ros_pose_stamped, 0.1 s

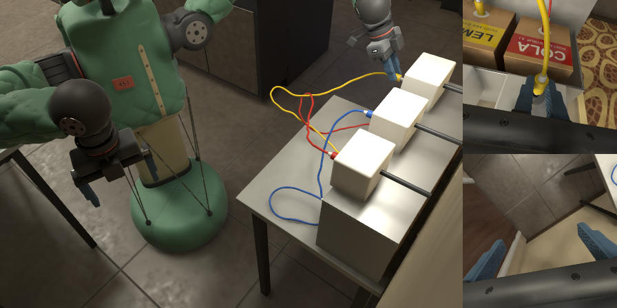R 727 -135 413, 0 0 -100, 0 100 0, 110. L 622 662 273, 45 20 -87, -39 92 0, 18. Base. Camera 1216 -80 974, -62 22 -76, 44 89 -10
right_pose: {position: {x: 0.7272, y: -0.1352, z: 0.4125}, orientation: {x: 0.000, y: -1.000, z: 0.001, w: 0.001}}
right_gripper: {position: 0.1100}
left_pose: {position: {x: 0.6220, y: 0.6621, z: 0.2728}, orientation: {x: -0.195, y: 0.947, z: 0.052, w: 0.251}}
left_gripper: {position: 0.0181}
base: {forward: 0.0000, left: 0.0000, turn_left: 0.000}

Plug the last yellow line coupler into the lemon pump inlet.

right_pose: {position: {x: 0.7274, y: -0.1352, z: 0.4124}, orientation: {x: 0.000, y: -1.000, z: 0.001, w: 0.001}}
left_pose: {position: {x: 0.6273, y: 0.6648, z: 0.2728}, orientation: {x: -0.194, y: 0.947, z: 0.052, w: 0.251}}
left_gripper: {position: 0.0005}
